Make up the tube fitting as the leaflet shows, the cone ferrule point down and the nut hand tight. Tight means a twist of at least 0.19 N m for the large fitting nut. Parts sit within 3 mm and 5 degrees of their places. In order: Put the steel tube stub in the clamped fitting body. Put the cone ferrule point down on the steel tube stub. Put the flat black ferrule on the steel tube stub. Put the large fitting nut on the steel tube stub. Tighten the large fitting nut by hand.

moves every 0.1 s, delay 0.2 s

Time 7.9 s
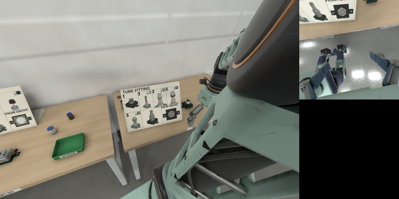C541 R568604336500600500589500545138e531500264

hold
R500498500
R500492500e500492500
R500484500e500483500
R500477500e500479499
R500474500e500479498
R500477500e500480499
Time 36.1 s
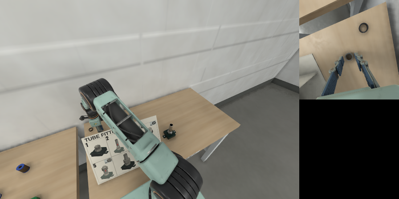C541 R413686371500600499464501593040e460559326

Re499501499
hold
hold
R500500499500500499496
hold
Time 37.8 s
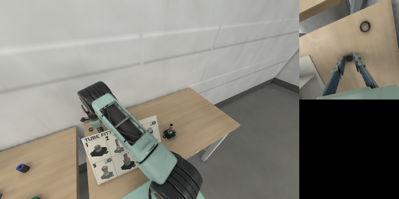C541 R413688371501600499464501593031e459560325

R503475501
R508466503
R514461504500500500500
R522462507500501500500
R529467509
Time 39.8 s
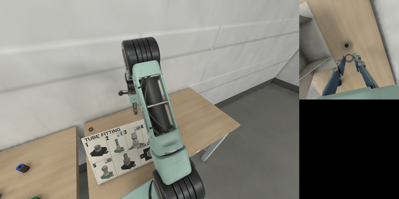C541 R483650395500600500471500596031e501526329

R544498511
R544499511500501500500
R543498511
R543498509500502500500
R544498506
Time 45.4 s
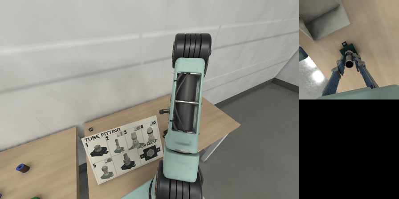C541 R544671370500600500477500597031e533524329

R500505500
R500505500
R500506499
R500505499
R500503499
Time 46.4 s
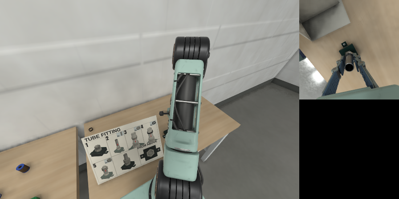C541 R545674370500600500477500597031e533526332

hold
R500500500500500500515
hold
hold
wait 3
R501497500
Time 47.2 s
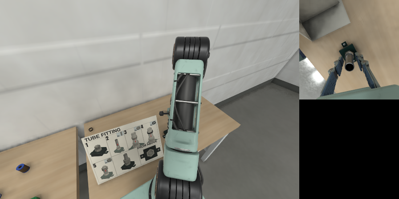C541 R545674370500600500477500597046e533526331

R501492499
R500483499
R499475499
R499465500
R500458501
R500457505
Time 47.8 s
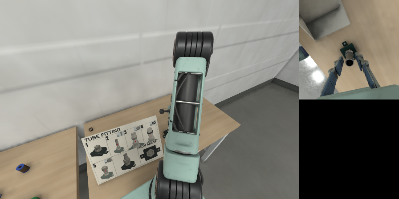C541 R545665370500600501477499597046e532518324

R498462511
R491476525
R483490537
R480500542499502501500
R480502541500504501500
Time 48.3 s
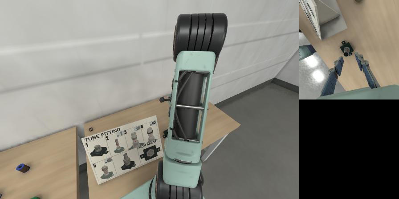C541 R542646378500600501477499597046e528514319

R478502539501505501500
R473501537501507502500
R468502530501508502500
R463502524501508501500e480512513
R458502515501508501500e477508507
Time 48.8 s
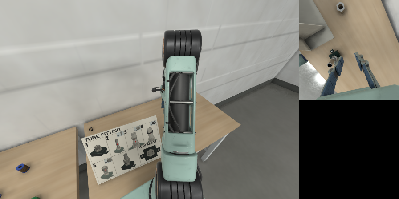C541 R529647399498600500487500599046e523524330

R456503507501507502500e479504503
R456503500501507502500
R456504496501508502500
R455505493501508502500
R455505493500507502500
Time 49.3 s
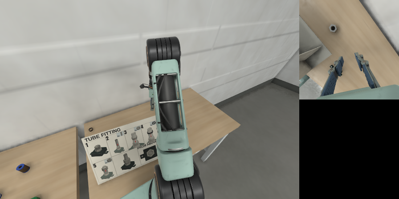C541 R505648404495600501501499600046e511526332

R455505494500507502500
R454505494500508502500
R454505493501508502500
R454505492501508502500
R455506491500508502500
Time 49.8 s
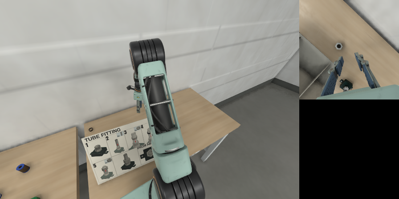C541 R480651400493600503517499599046e499528330

R455508491500507502500
R455508491500507501500
R454507492501508502500
R455508491501508502500
R456509491500508502500e473512492
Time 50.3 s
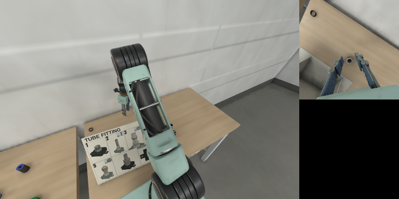C541 R455655395491599504531499595046e486532328

R456508491500507502500e473513492
R455508491501507502500e476513492
R456509491501508502500
R456510491501508502500
R456509490501508502500
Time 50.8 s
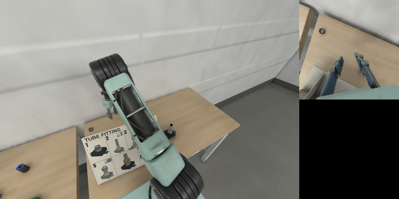C541 R430659390489599507545499589046e472539324

R456508490500507502500
R456507490500507502500
R455508491501508502500
R456511492501507502500
R458515492500505501500
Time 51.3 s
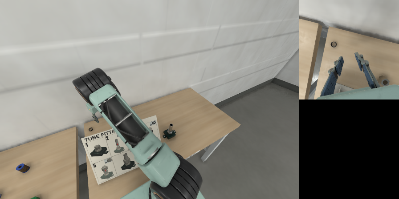C541 R406664385487599509558500582046e459550319

R465522494
R472528495501501501500
R482530498
R490527499
R496519500
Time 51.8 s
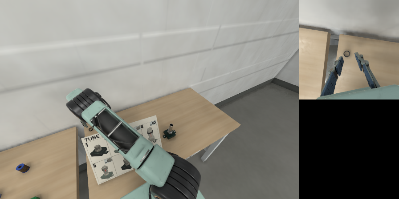C541 R387675381487599510563500577046e450569318

R498511501
R499504501
hold
hold
hold
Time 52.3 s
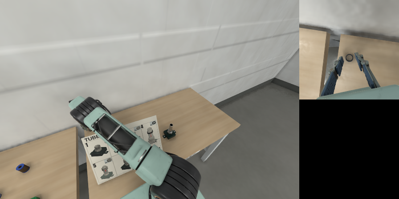C541 R385683381486598511563500578046e450574319

R500501500
R500502500
R501503499
R501504499500500500497
R500505498
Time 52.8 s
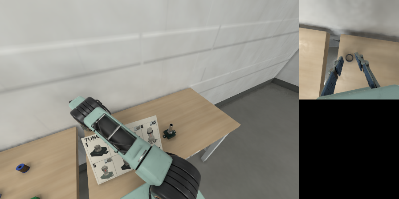C541 R385683381486598511563500578046e450574319

R500507498500500500495
R500507498
R500507499
R500506499
R500505500
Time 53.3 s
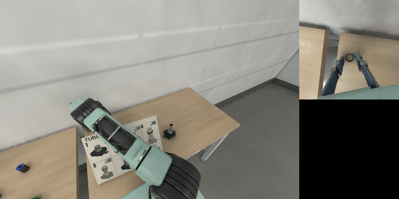C541 R385687380486598511563500578041e449575319

R500503500
R500502500
hold
R500502500500500500497
hold
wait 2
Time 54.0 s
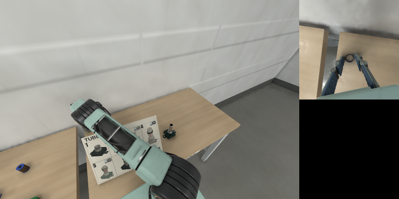C541 R385688380486598511563500578040e449577319

hold
hold
R501502500499500500490
R501501500499500500490
R500501499500500500493
hold
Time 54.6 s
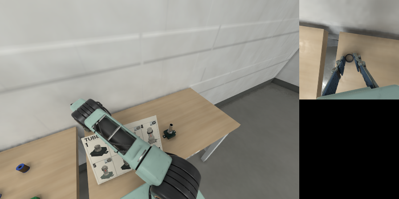C541 R385688381486599510563501578032e449577320

hold
hold
R500497500
R501492500
R502483501
R505475501
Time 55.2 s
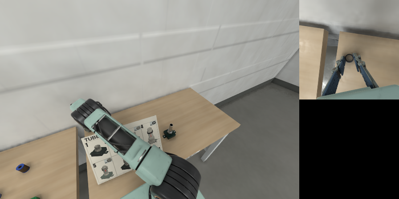C541 R385687380486598511563500578031e449575319

R512467503
R520462505500499500500e509463497
R530465506499497500500
R536473507499495499500
R540481510500494499500
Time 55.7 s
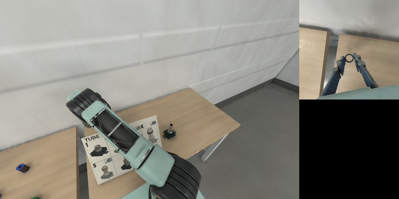C541 R392671382485598511562501578031e454557318

R542487510500493499500
R543490510499493499500
R544491510499492499500
R544491510499492500500
R543491510500493500500
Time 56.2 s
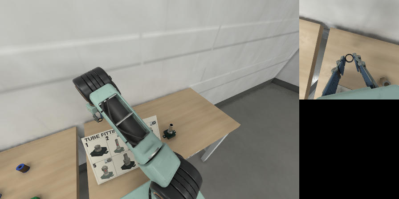C541 R415662387485598509552500586031e468542323

R545491511500493500500
R544492510500493500500
R545493511499493499500
R546493510499493499500e524490507
R545493509500493500500
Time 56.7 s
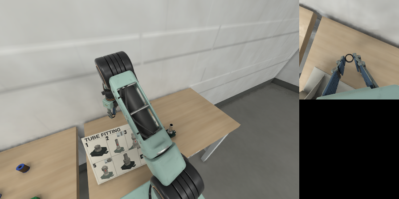C541 R439658393483598507539500592031e484533328

R545493509500493500500
R545493508500493500500
R544494508499493499500
R544494508499493499500
R545495508500493500500
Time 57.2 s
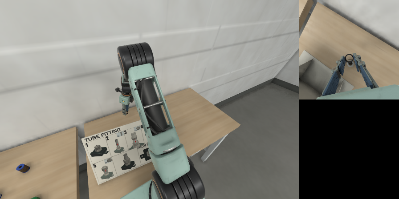C541 R462654397483598504527500596031e496529330

R546495508500492500500
R547495508500492500500
R546495508500493500500
R547495507500493500500
R545495507500493500500
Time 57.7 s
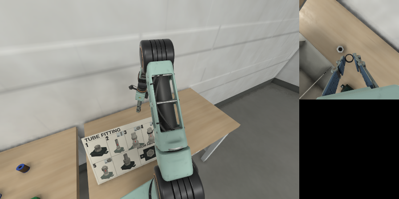C541 R490651402482598501512501599031e514527333

R546496507500493499500e519503503
R546496505500493499500e519503502
R546496501500493500500e522501500
R544497491500493500500
R542498482500493500500
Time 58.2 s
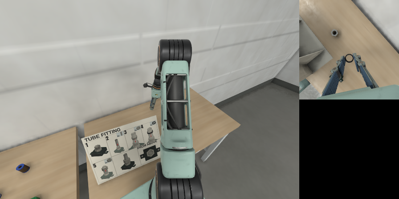C541 R515648405482598499498501600031e527528335

R537498474500493500500
R533499468499494499500
R527499464
R521498462500499500500
R519499459
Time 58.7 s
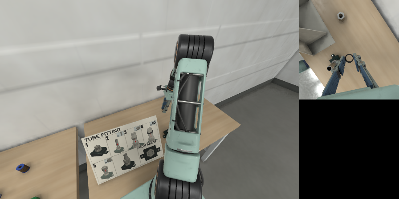C541 R536647392483598497486501599031e536522327

R518502460
R512509468
R506516478
R502516490
R500511497
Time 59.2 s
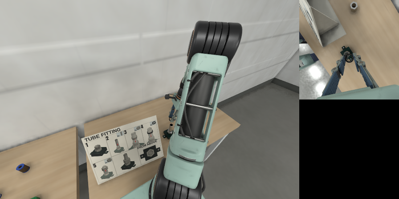C541 R545650373482598498486500599031e540516318

R499505500
hold
hold
hold
R500501499
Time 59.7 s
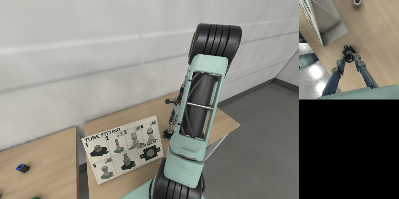C541 R545654371483598497486501599031e541517320

R500502499
R500503499
R500503499
R500504498
R500503498
R500502499
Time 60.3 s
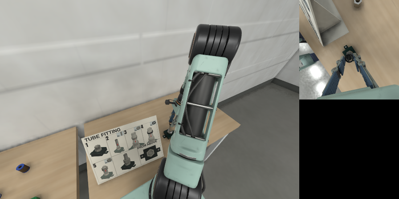C541 R545655371483598497486501599031e541518320

R500501499
R500501500
R500501500
R500502500
R500502500
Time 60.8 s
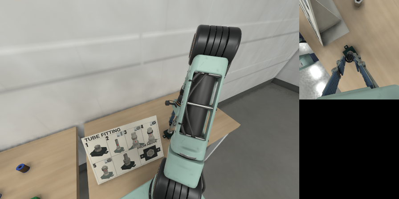C541 R545656370483598497486501599031e542518320

hold
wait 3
R500500501
hold
hold
R500501500
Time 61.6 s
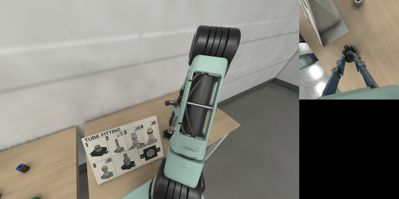C541 R545657370483598497486501599031e542518321

R500502500
R500502500
R500502499
R500502499
R500502500
R500504500
